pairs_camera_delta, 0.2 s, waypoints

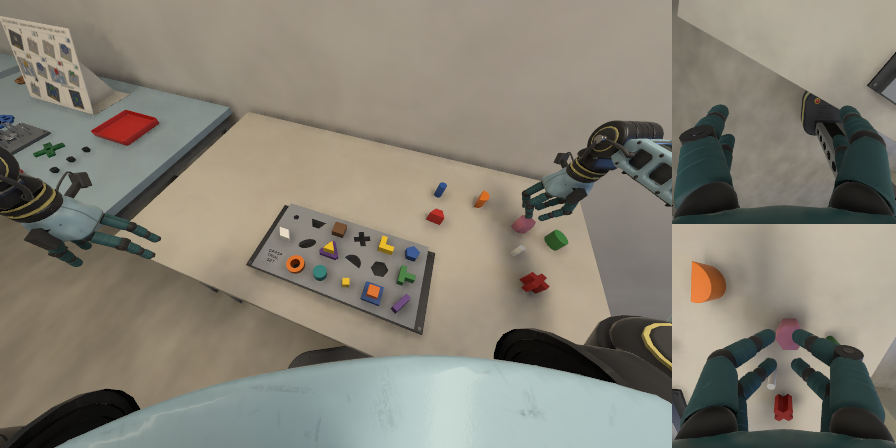R 539 -37 606, 0 55 84, 97 19 -13, 16, tips 19 -16 131, 19 16 131, -19 16 131, -19 -16 131. L -436 50 442, 0 55 83, 99 -10 7, 112, tips 19 66 131, 19 -66 131, -19 -66 131, -19 66 131. Base. Camera 561, 0 -55 -83

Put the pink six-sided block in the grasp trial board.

R: position x=+0 y=+1 z=+0 grip=+2 thumb thumb_x=+0 thumb_y=-2 thumb_z=+0 index index_x=+0 index_y=+2 index_z=+0 middle middle_x=+0 middle_y=+2 middle_z=+0 ring ring_x=+0 ring_y=-2 ring_z=-1 | L: position x=+0 y=+0 z=+0 | base forward=+0 left=+0 turn_left=+0.0
